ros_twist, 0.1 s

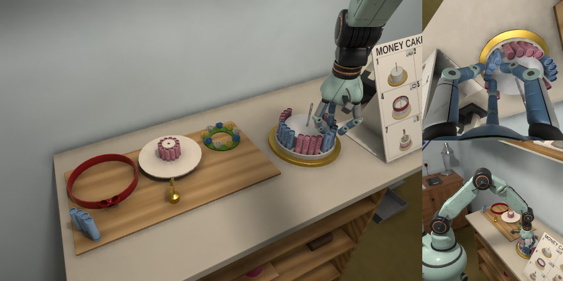R 334 -383 89, -2 -2 -100, 99 13 -2, 32, tips 0 -24 146, 21 12 146, -20 12 147. Base. Camera 70 250 552, 59 -50 -63, -66 -75 -3

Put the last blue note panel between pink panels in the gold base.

twist: {linear: {x: 0.014, y: 0.047, z: 0.193}, angular: {x: 0.00, y: 0.00, z: 0.00}}
gripper: {position: 0.032}
thumb: {thumb_x: 0.000, thumb_y: 0.000, thumb_z: 0.000}
index: {index_x: 0.000, index_y: 0.000, index_z: 0.000}
middle: {middle_x: 0.000, middle_y: 0.000, middle_z: 0.000}
cmd_vel: {linear: {x: 0.000, y: 0.000}, angular: {z: 0.00}}
